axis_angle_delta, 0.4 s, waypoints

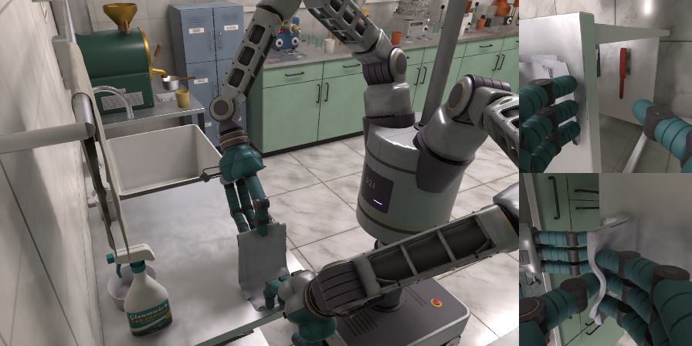R 695 121 1026, -1 64 -77, 0 -77 -64, 0, tips 0 -21 231, 37 0 233, 0 7 236, -37 0 233. L 692 311 860, -1 -51 -86, 3 86 -51, 75, tips 0 53 232, 37 -50 235, 0 -51 235, -37 -51 234. Camera 1034 857 1695, -36 -78 -52, -91 42 0

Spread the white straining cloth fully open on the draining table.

right position: -0.3 4.6 4.6; rotation: 1.00 -0.02 -0.01 4.3; gripper: 0.0; thumb: 0.0 0.5 -0.2; index: 0.0 0.0 0.0; middle: 0.0 -0.8 -0.3; ring: 0.0 0.1 0.0
left position: -0.1 0.0 -0.3; rotation: 0.87 0.38 0.31 1.0; gripper: 7.4; thumb: 0.0 0.0 0.0; index: 0.0 0.0 0.0; middle: 0.0 0.2 0.0; ring: 0.0 0.4 0.0
